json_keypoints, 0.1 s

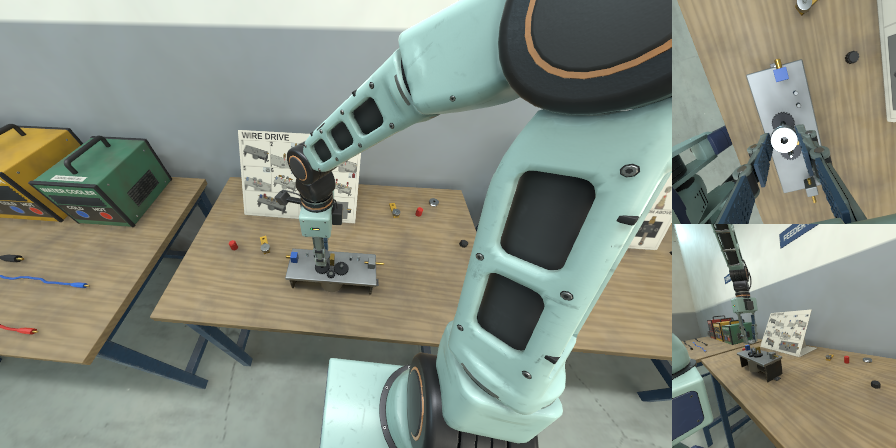R 344 213 165, 0 -1 -100, 100 1 0, 36. Base. Camera -3 144 692, 64 6 -76, 10 -100 0
{"arm": {"points": [343.4, 214.9, 285.3, 315.9, 213.1, 165.3, 371.5, 213.9, 165.4]}, "base": [0.0, 0.0, 0.000]}

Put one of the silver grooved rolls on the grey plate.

{"arm": {"points": [343.2, 217.9, 276.8, 332.7, 217.6, 156.8, 354.1, 217.9, 156.8]}, "base": [-0.1, 0.1, 0.000]}
